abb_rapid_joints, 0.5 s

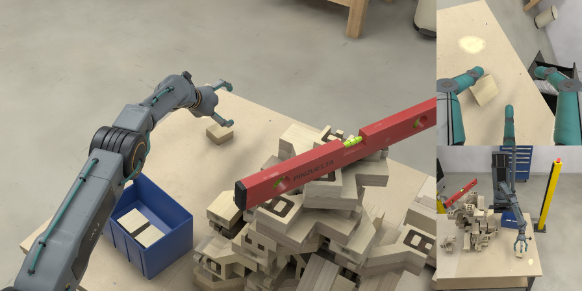R joints -17 75 34 -47 33 100, 929 171 111, 76 -7 -65, 24 -89 38, 98, tips 0 -57 147, 49 29 147, -49 28 147. Torso joints 245. Camera -162 -584 1189, 60 42 -68, 57 -82 -1
MoveAbsJ [-16.6,74.5,34.3,-47.0,32.8,100.5], vmax, fine, tool0;
g_MoveTo 97.9;
Set_thumb [0.0,-57.3,146.8];
Set_index [49.2,28.6,146.8];
Set_middle [-49.0,28.3,146.8];
Set_torso [245.5];

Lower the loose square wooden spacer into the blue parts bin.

MoveAbsJ [-16.5,76.5,34.5,-49.1,31.0,104.1], vmax, fine, tool0;
Set_thumb [0.0,-57.5,146.8];
Set_index [49.4,28.9,146.8];
Set_middle [-49.6,28.1,146.8];
